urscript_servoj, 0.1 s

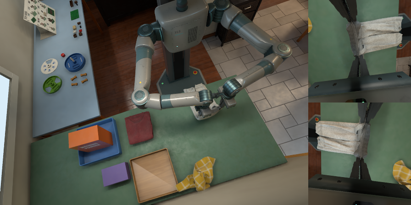R joints 87 24 -87 100 87 -92 -16, 594 -66 152, 0 0 -100, 100 3 0, 5. L joints 84 26 -84 103 85 -95 -13, 587 80 155, 1 0 -100, -100 -2 -1, 5. Torso joints 689. Base. Camera 898 -292 1244, -40 -4 -91, 27 95 -16
servoj([1.5168, 0.4192, -1.5233, 1.7461, 1.5177, -1.6026, -0.2723]) # right
rq_move(245) # right
servoj([1.4740, 0.4540, -1.4580, 1.7919, 1.4898, -1.6568, -0.2208]) # left
rq_move(245) # left
set_torso([0.689])
set_base([0.000, 0.000, 0.0000])

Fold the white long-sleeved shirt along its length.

servoj([1.5292, 0.4330, -1.5104, 1.8002, 1.5412, -1.6217, -0.2327]) # right
rq_move(255) # right
servoj([1.4854, 0.4645, -1.4458, 1.8419, 1.5143, -1.6763, -0.1797]) # left
rq_move(255) # left
